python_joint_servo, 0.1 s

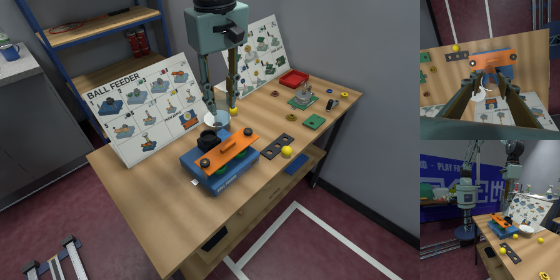R joints -8 45 91 -1 44 116, 874 108 265, 0 -1 -100, -95 30 -1, 47. Torso joints 255. Base. Camera 525 -276 626, 44 57 -70, 74 -67 -8
arm.servo_j([-0.132, 0.786, 1.587, -0.020, 0.767, 2.022])
arm.gripper.move(0.047)
torso.move(0.255)
base.move(0.000, 0.000, 0.000)

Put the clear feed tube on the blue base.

arm.servo_j([-0.173, 0.782, 1.606, 0.006, 0.751, 1.957])
arm.gripper.move(0.038)
